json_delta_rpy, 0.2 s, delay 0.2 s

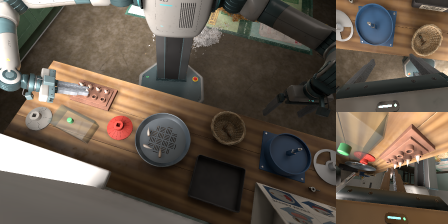R 432 -387 97, -19 80 -57, -97 -23 0, 12. L 520 432 159, 0 0 -100, 0 -100 0, 128. Base. Camera 847 -25 851, -40 1 -91, -4 100 2

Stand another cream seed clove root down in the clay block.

{"right": {"position": {"x": -0.7, "y": -1.2, "z": -7.3}, "rotation": {"roll": 3.3, "pitch": 0.6, "yaw": 0.3}, "grip": 0.06}}
